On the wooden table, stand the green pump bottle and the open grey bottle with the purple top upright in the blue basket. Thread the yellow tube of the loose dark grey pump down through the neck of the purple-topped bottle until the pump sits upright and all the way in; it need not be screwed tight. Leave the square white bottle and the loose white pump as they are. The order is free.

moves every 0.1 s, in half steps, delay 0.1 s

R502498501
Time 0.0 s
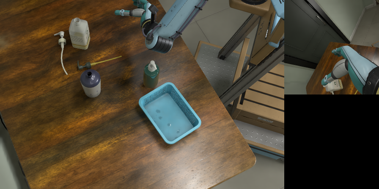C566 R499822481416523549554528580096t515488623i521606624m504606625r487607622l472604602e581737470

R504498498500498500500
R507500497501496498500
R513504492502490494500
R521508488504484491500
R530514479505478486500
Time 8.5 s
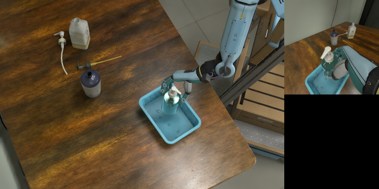C566 R543854401467578447415500553056t516513624i521584625m504583625r488578622l472580610e597735462

R524550449497478500500
R516566470498486499500t501523496m501493499
R509574487e465554453
R505572496e464554457
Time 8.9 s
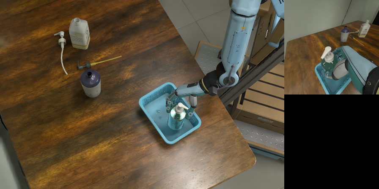C566 R549862387478578442407500536056t516513624i521584625m504583625r488578622l472580610e595741455

R503560500499500502500
R500546503
R500528503
R500516503
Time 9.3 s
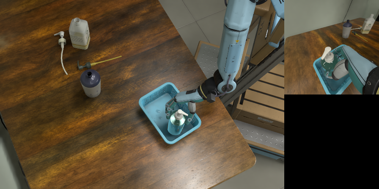C566 R549874387478578441406500535056t515513624i521584625m504584625r488578622l472580610e590749449

hold
hold
hold
R502500501t501512499i499492500m500496500
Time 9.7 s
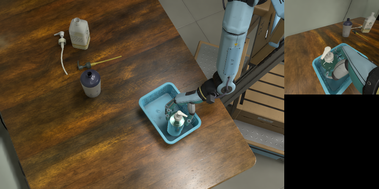C566 R549876387478578441406500535056t515513624i521584625m504584625r488578622l472580610e589751447

Rt499500500i499500500m500499500
Rt500499500i500501500m500501500r500501500l500501500
hold
Rt500500499i500501500m500501500r500502500l500502500
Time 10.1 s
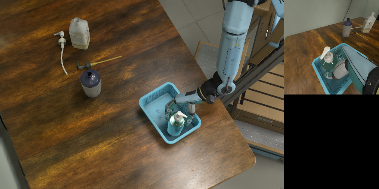C566 R549876387478578441406500535059t515511624i521585626m504584625r488578622l472580610e589751447

Rt500499500i500501500m500502500r500502500l500502500
Rt500495500i500505500m500505500r500506500l500504500
Rt500490500i500508500m500508500r500512500l500511499
Rt500490500i500508500m500508500r500513500l500511498
